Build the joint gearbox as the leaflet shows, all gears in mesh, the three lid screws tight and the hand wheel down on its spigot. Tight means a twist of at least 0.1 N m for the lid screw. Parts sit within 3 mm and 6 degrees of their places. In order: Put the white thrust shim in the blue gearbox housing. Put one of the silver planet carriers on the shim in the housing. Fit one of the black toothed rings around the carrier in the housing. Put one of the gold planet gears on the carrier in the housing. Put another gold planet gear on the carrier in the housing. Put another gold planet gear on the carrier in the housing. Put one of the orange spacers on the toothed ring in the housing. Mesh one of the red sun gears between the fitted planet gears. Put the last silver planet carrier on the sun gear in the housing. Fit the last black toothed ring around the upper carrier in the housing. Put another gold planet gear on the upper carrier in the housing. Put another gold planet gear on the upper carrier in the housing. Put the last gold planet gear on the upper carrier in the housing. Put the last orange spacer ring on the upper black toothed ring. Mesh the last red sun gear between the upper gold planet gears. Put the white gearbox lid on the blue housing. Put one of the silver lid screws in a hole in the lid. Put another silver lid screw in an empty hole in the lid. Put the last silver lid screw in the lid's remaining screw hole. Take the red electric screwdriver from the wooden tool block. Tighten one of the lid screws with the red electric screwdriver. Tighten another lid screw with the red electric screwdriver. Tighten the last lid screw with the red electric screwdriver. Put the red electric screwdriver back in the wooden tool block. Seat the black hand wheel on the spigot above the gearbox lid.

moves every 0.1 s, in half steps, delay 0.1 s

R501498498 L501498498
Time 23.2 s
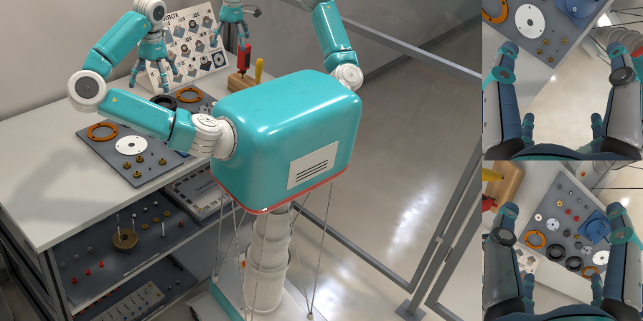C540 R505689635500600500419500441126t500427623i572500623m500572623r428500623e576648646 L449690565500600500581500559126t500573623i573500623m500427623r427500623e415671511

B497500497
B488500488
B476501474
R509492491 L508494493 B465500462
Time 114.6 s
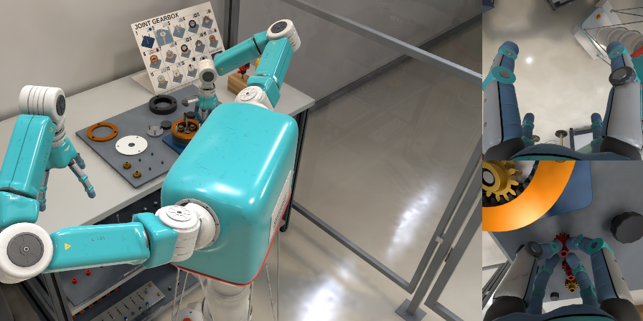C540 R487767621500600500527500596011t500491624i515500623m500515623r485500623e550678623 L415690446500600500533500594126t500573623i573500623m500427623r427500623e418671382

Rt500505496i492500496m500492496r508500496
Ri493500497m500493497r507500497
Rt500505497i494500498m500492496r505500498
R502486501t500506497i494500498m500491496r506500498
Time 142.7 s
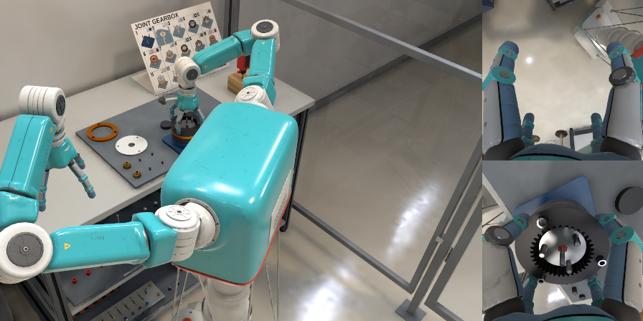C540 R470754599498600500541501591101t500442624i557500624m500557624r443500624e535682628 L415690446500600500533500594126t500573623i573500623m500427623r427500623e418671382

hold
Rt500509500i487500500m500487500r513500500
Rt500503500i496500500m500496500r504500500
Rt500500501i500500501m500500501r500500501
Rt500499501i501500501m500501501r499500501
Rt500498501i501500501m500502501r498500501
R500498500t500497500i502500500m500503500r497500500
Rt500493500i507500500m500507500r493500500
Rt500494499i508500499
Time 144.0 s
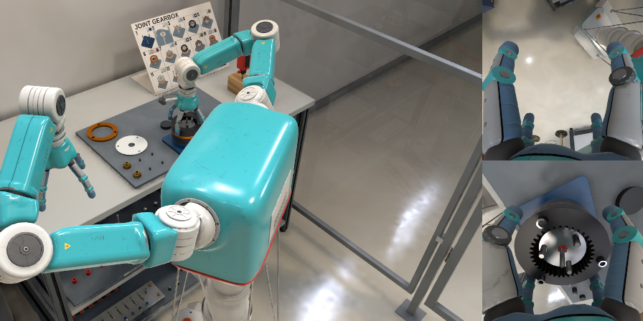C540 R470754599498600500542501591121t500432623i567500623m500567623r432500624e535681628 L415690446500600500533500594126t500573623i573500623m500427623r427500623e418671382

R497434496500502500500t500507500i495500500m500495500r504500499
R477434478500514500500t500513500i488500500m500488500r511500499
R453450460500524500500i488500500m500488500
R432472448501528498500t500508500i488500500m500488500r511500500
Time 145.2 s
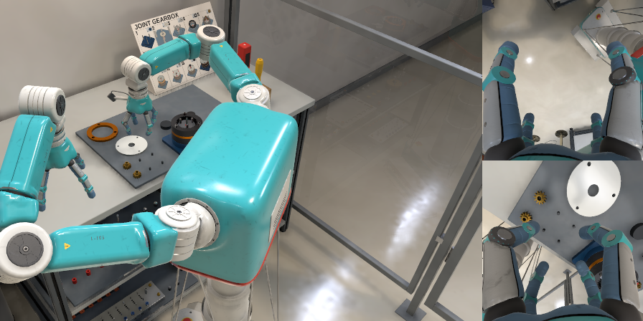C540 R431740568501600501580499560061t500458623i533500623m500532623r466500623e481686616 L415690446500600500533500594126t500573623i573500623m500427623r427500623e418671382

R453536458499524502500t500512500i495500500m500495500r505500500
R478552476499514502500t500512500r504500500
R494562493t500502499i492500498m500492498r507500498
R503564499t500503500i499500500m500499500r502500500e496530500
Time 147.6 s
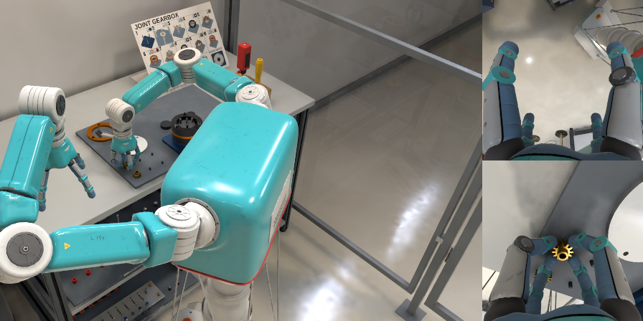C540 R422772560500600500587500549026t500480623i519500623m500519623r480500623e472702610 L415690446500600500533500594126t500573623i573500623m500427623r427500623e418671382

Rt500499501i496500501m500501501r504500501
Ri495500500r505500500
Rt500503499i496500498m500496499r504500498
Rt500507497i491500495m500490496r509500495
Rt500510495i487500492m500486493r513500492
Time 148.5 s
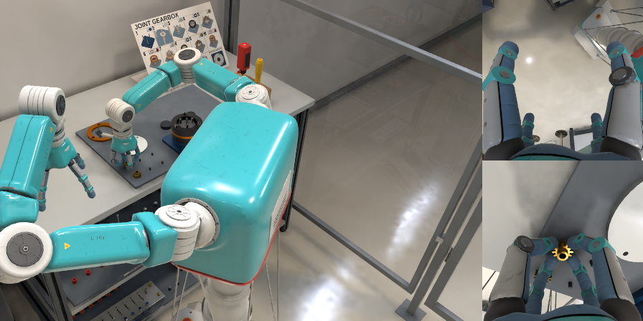C540 R422772560500600500587500549021t500483622i517500623m500517622r483500622e472702610 L415690446500600500533500594126t500573623i573500623m500427623r427500623e418671382

R502430501
R503416499
R503412495
R502410496
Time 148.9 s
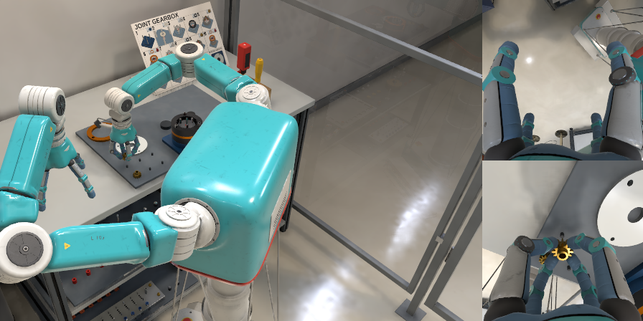C540 R423758560500600500587500549021t500483622i517500623m500517622r483500622e473693611 L415690446500600500533500594126t500573623i573500623m500427623r427500623e418671382

R506412505500502500500
R526428524500512500500
R550448544500520500500
R567472556500520500500
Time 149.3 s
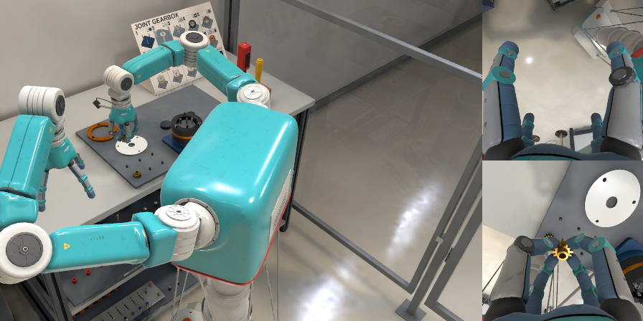C540 R426741563500600500590500544021t500483622i517500623m500517622r483500622e481685615 L415690446500600500533500594126t500573623i573500623m500427623r427500623e418671382

R577490561500520500500
R583496564500520500500
R585494564501520498500
R584494566501522498500e608482529
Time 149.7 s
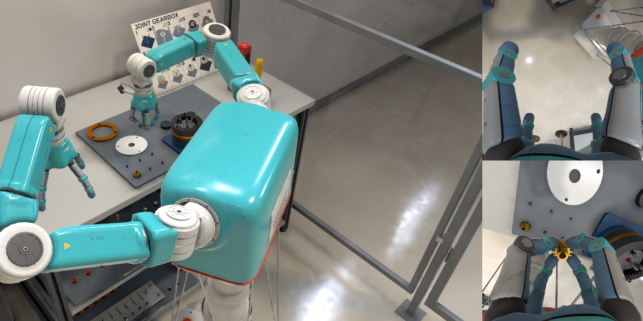C540 R443739577499600500596500529021t500483622i517500623m500517622r483500622e502683625 L415690446500600500533500594126t500573623i573500623m500427623r427500623e418671382

R584494566500522500500e615478519
R586494567500520500500
R584498566501520498500
R581504563501520498500
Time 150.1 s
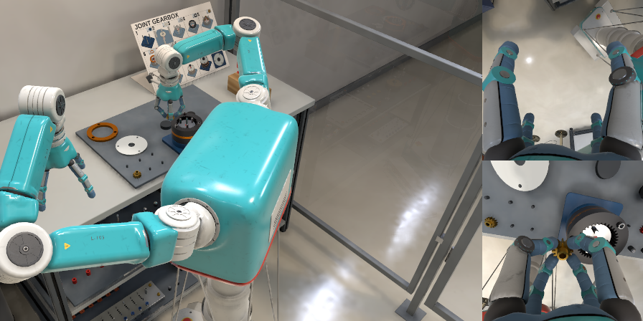C540 R462738592499600501599500513021t500483622i517500623m500517622r483500622e528679628 L415690446500600500533500594126t500573623i573500623m500427623r427500623e418671382

R570510553500518500500
R545522535500514500500
R521528517501510498500
R506522507501506498500
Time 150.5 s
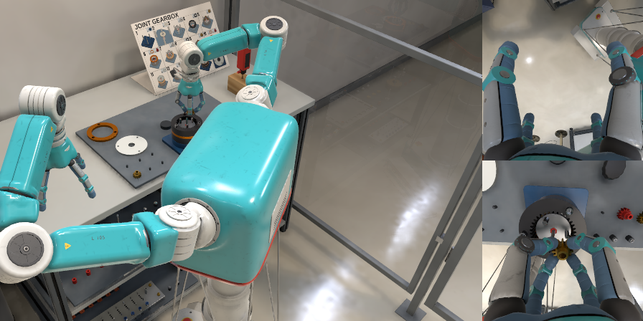C540 R475743602500600501600500501021t500483622i517500622m500517622r483500622e542677625 L415690446500600500533500594126t500573623i573500623m500427623r427500623e418671382

R499512502
R498506499
R501504498
Rt500508497i489500495r511500495
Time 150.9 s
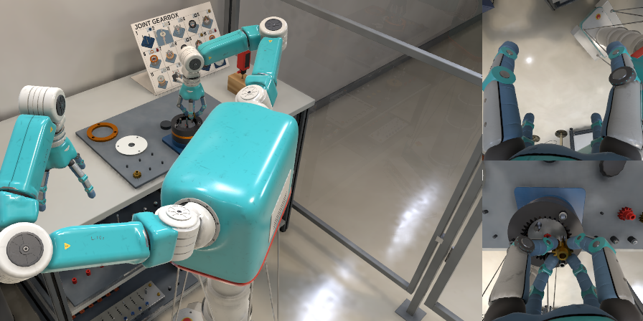C540 R474746603501600501600499499021t500483622i517500622m500517622r483500622e541678626 L415690446500600500533500594126t500573623i573500623m500427623r427500623e418671382

hold
hold
R500496500499500502500
R500500500498500504500
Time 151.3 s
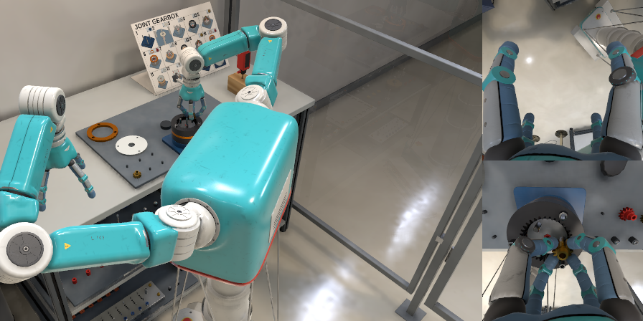C540 R474746603500600501600500499020t500483623i517500623m500517622r483500622e541678626 L415690446500600500533500594126t500573623i573500623m500427623r427500623e418671382

R502504501
R503506499499500502500
R501506498
R501506498
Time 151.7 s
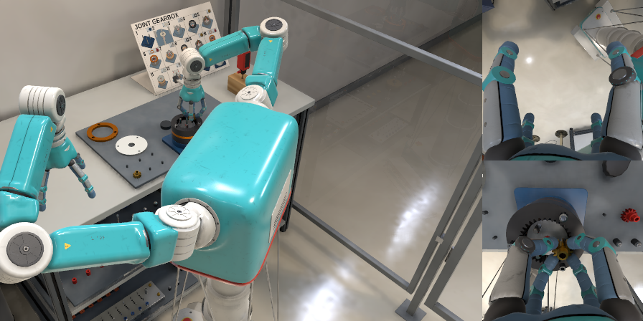C540 R474748603499600500600501499020t500483623i517500623m500517622r483500622e542678626 L415690446500600500533500594126t500573623i573500623m500427623r427500623e418671382

R500504500
R500502500
R500502500
hold
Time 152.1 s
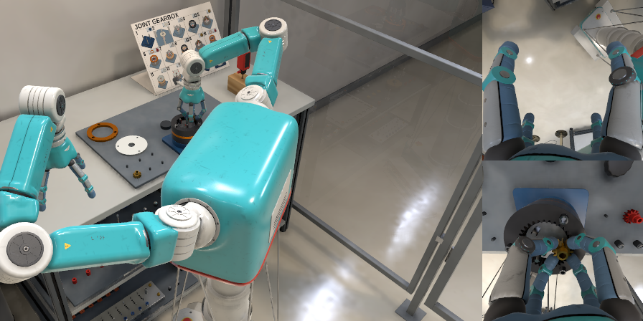C540 R474750603499600500600501499020t500483623i517500623m500517622r483500622e542678626 L415690446500600500533500594126t500573623i573500623m500427623r427500623e418671382

hold
Rt500506497i492500497m500492497r508500497
Rt500502499i498500499m500498499r502500499
Rt500499500i501500500m500501500r499500500
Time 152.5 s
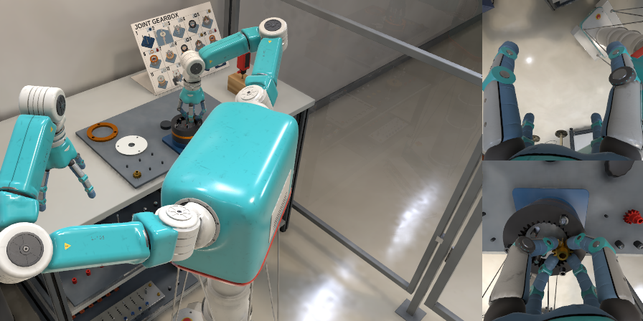C540 R474750603499600500600501499021t500483623i517500623m500517622r483500623e542678626 L415690446500600500533500594126t500573623i573500623m500427623r427500623e418671382

Rt500498500i502500500m500502500r498500500
Rt500497500i503500500m500503500r497500500
Rt500496500i504500500m500504500r497500500
hold
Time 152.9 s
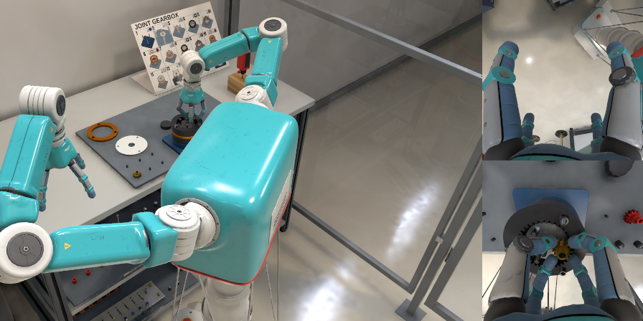C540 R474750603499600500600501499026t500480623i519500623m500519622r480500623e541678626 L415690446500600500533500594126t500573623i573500623m500427623r427500623e418671382

Ri503500500m500503500
R503490499500498500500t500497500i505500500m500505500r497500500
R504462502t500497500i506500501m500506501r496500500
R511440510500496500500i504500501m500503501
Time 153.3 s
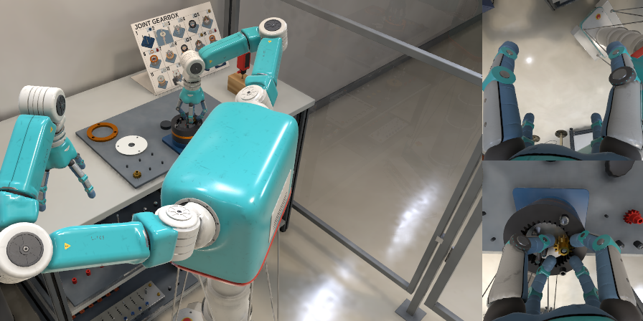C540 R474748603499600500600501500034t500477623i523500622m500524622r477500623e543678625 L415690446500600500533500594126t500573623i573500623m500427623r427500623e418671382

R535450534500490500500i501500500
R559472559500486500500
R567488569500486500500
R565496568501486498500e565490465
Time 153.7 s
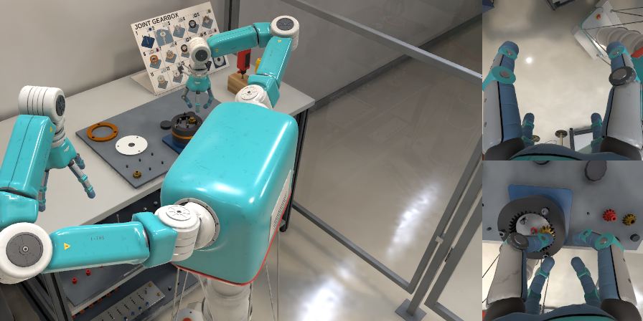C540 R483740612498600500600502508038t500475623i525500623m500526623r475500623e557673619 L415690446500600500533500594126t500573623i573500623m500427623r427500623e418671382

R564496570501486498500e556496467
R566494576501486498500
R570496573501486498500
R564504566500486500500
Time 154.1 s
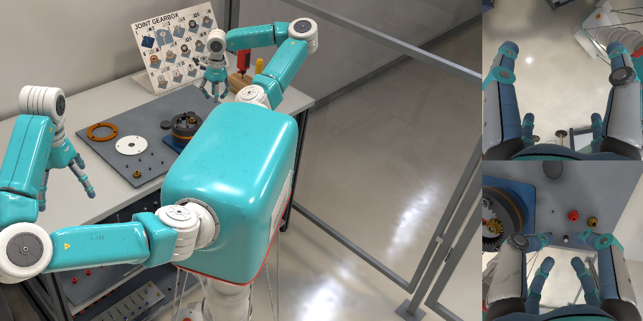C540 R498740628500600500598500518038t500475623i525500623m500526623r475500623e568671611 L415690446500600500533500594126t500573623i573500623m500427623r427500623e418671382

R546526548500488500500
R526548530501490498500
R511558514 L500498500
R503560504502498501500
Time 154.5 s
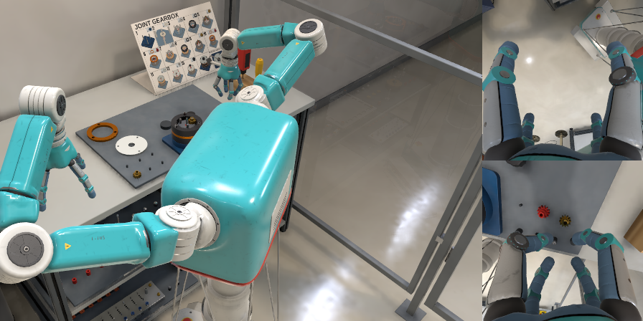C540 R506748637500600499596500526038t500475623i525500623m500526623r475500623e569671610 L415690446500600500533500594126t500573623i573500623m500427623r427500623e418671382

R500560500
R500556500e483514518
R500550500
R498538499
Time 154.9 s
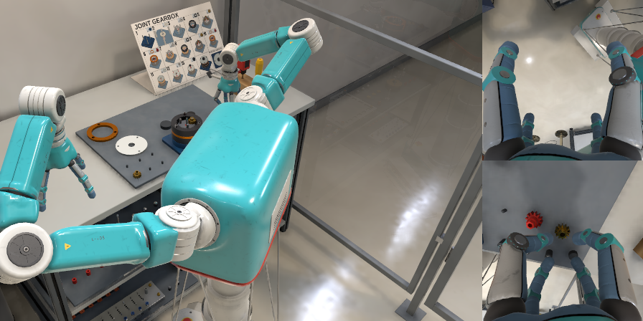C540 R506761638500600500596500527038t500475623i525500623m500526623r475500623e565673614 L415690446500600500533500594126t500573623i573500623m500427623r427500623e418671382

R501520498
hold
hold
R500498500
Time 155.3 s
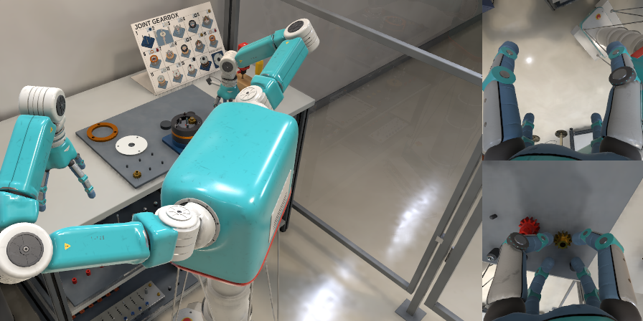C540 R506766638500600500596500527038t500475623i525500623m500526623r475500623e564673615 L415690446500600500533500594126t500573623i573500623m500427623r427500623e418671382

R500512500
R502526501
R502526501
R503520499
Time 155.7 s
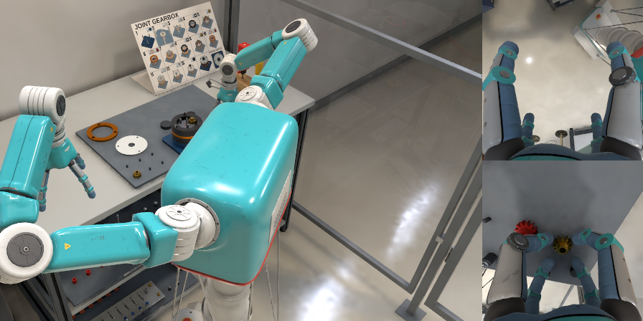C540 R506770638500600500596500527038t500475623i525500623m500526623r475500623e561674617 L415690446500600500533500594126t500573623i573500623m500427623r427500623e418671382

R501510498
hold
hold
Rt500504500i497500500m500496500r504500500
Rt500511500i489500500m500489500r511500500
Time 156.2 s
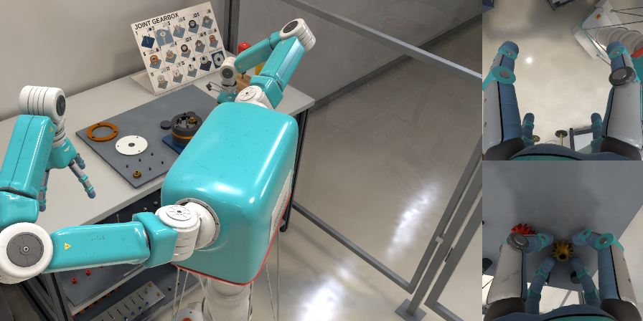C540 R506772638500600500596500527037t500475623i525500623m500526623r475500623e561675617 L415690446500600500533500594126t500573623i573500623m500427623r427500623e418671382

Rt500509500i491500500m500491500r509500500
Rt500503499i495500499m500493498r506500498
Rt500505497i491500496m500489495r510500495
Rt500508495i488500494m500487493r513500493
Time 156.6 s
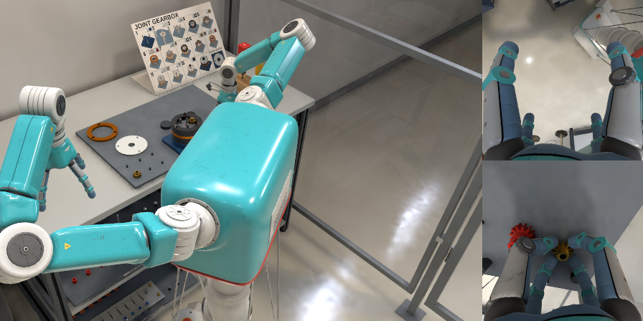C540 R506772638500600500596500527023t500482623i518500623m500518623r482500623e561675617 L415690446500600500533500594126t500573623i573500623m500427623r427500623e418671382

R500492500i489500495r511500495
R500464500m500489495
R498434499t500507497
R499418497
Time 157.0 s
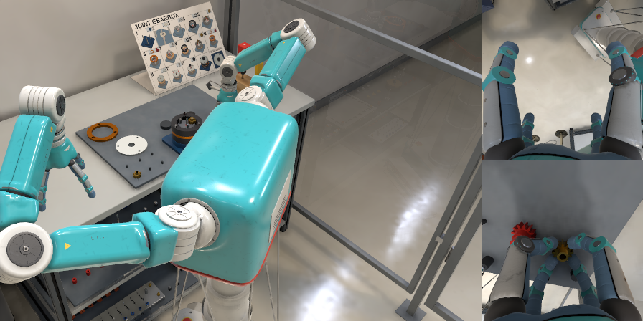C540 R506767638500600500596500527021t500483622i517500622m500517622r483500622e564673615 L415690446500600500533500594126t500573623i573500623m500427623r427500623e418671382

R500412500
R500410500e527498480
R497414496
R479428479498494499500
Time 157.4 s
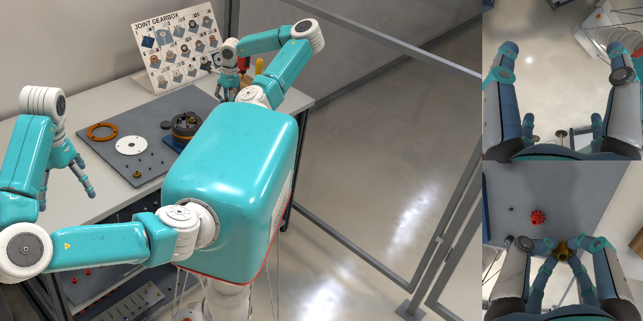C540 R506748638499600500596500527021t500483622i517500622m500517622r483500622e570672610 L415690446500600500533500594126t500573623i573500623m500427623r427500623e418671382

R455444459499488497500
R437470441501488498500
R428490433500488500500
R421498427499488502500
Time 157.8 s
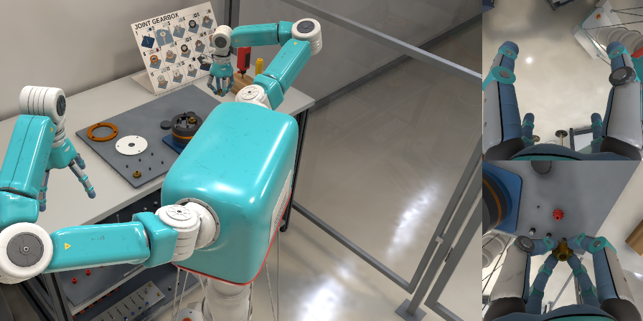C540 R495739627501600500594499534021t500483622i517500622m500517622r483500622e563672615 L415690446500600500533500594126t500573623i573500623m500427623r427500623e418671382

R419498428499488502500
R421496429500488500500
R421496429500488500500i490499495r510499495
R424500435500488500500i490499495r510499496
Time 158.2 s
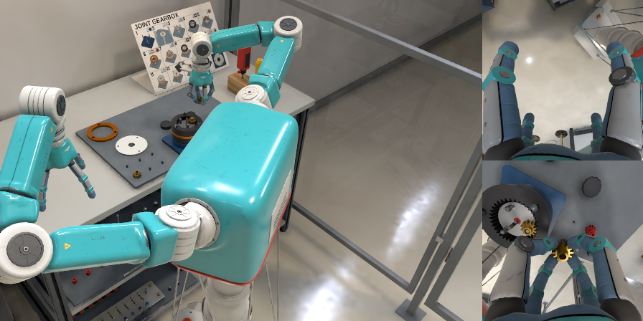C540 R477739612500600500590500543021t500483622i517500622m500517622r483500622e545676624 L415690446500600500533500594126t500573623i573500623m500427623r427500623e418671382

R434506442500488500500i490499495r510499496
R458518462499492502500i490499495r510499496
R481526480499494502500i490498495r510498495
R495522491i490498495r510498495
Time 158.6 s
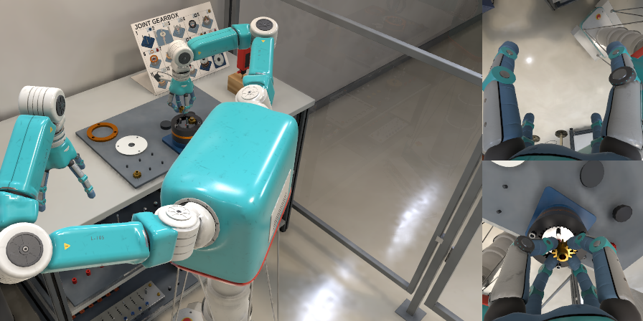C540 R465742601500600500587500549021t500483622i517500622m500517622r483500622e531680628 L415690446500600500533500594126t500573623i573500623m500427623r427500623e418671382

R500512496i490498495r510498495
R502506501i490498495r510498495
R502504501i490498495r510498495
R502502501i490498495r510498495
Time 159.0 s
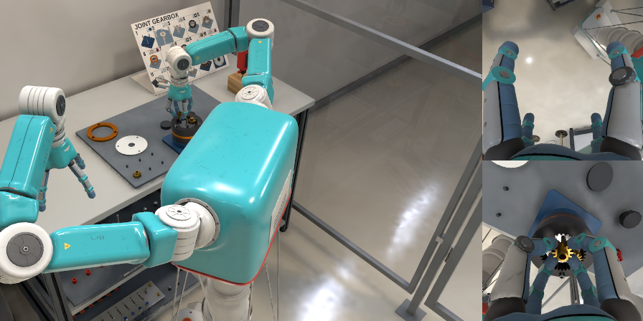C540 R464746600500600500586500550021t500483622i517500622m500517622r483500622e530681628 L415690446500600500533500594126t500573623i573500623m500427623r427500623e418671382

Ri490498496r510498496
Ri490498496r510498496
Ri490498495r510498495
Ri490498495r510498495
R502500501500498500500i490498495m500490495r510498495
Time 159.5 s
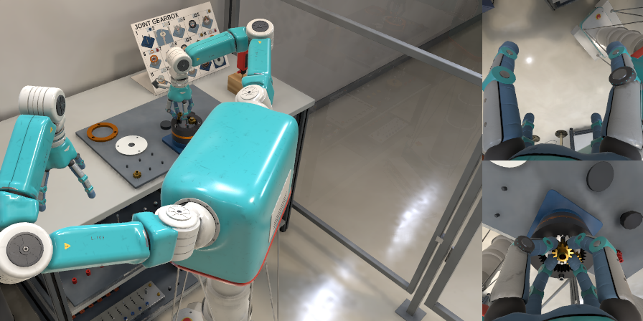C540 R464746601500600500586500550021t500483622i517500622m500517622r483500622e530681628 L415690446500600500533500594126t500573623i573500623m500427623r427500623e418671382

R502504501500496500500i490498495r510498495
R503506499i490498495r510498495
R503506499i490498496r510498496
R502506501i490498496r510498496
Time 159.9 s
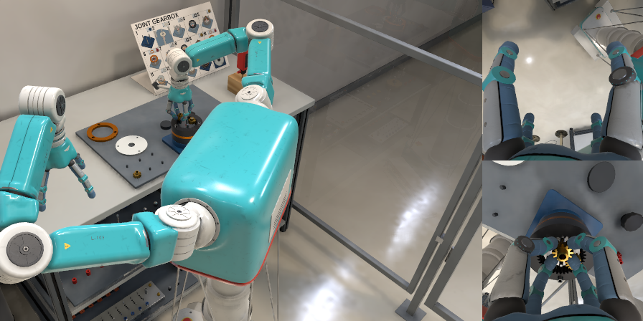C540 R465748601500600500586500552021t500483622i517500622m500517622r483500622e530682628 L415690446500600500533500594126t500573623i573500623m500427623r427500623e418671382

R500506500t500508497i490497496r510497496
R501504498i490497495m500490496r510497496
Ri490497495r510497496
R503498499t500508496i490497495r510497495
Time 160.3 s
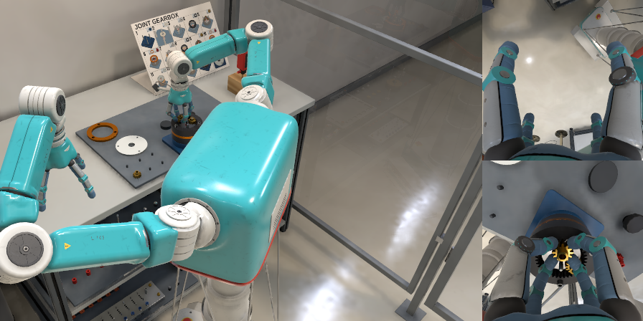C540 R464750601500600500586500552021t500483622i517500622m500517622r483500622e530682628 L415690446500600500533500594126t500573623i573500623m500427623r427500623e418671382

Rt500507496i490497495r510497495
Ri490497495r510497495
Ri490497495r510497495
Rt500505498i492498497m500492497r508498497
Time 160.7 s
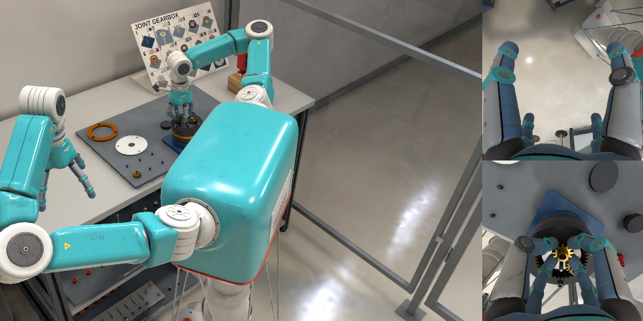C540 R465750601500600500586500552021t500483622i517500622m500517622r483500622e530682628 L415690446500600500533500594126t500573623i573500623m500427623r427500623e418671382

Rt500502499i497499499m500497499r503499499
Rt500499500i501500500m500501500r499500500
Rt500498500i502500500m500502500r498500500
R500498500t500497500i503500500m500503500r497500500
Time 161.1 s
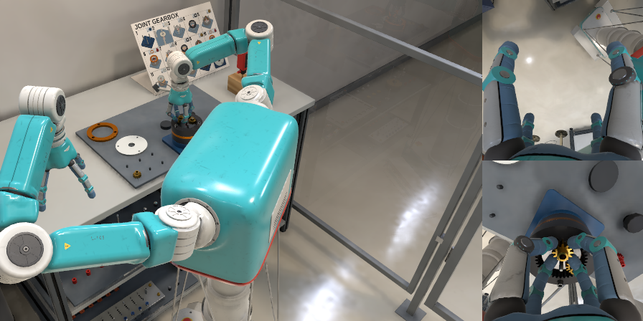C540 R465750601500600500586500552023t500482622i518500622m500519623r482500623e530682628 L415690446500600500533500594126t500573623i573500623m500427623r427500623e418671382

Rt500497500i503500500e501490498
Rm500502500r498500500
Rt500497501m500502500r498500500
R503492499t500496501i504500501m500504500r496500500
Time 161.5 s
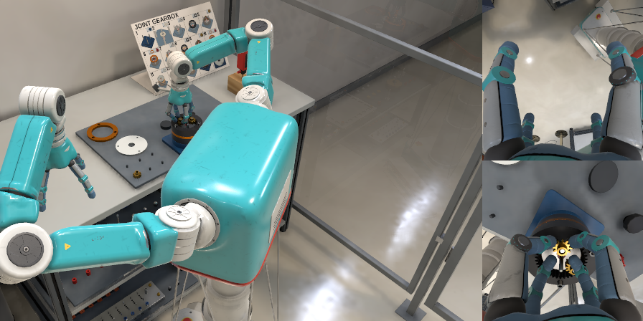C540 R464750601500600500586500552028t500479622i521500622m500521623r479500623e530681628 L415690446500600500533500594126t500573623i573500623m500427623r427500623e418671382

R501466498500496500500t500495501i505500501
R494440490500492500500m500503500r497500500
R476446462500488500500m500502500
R460470435500482500500
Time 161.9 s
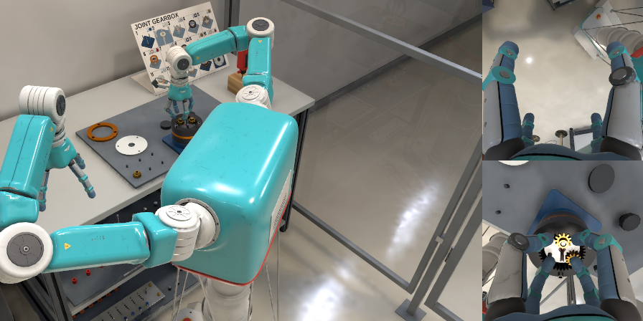C540 R463742599500600500583500555037t500475623i525500623m500525623r476500623e527679628 L415690446500600500533500594126t500573623i573500623m500427623r427500623e418671382

R452488420500480500500r499500500
R447496415500480500500
R447498415500480500500
R449496416500480500500
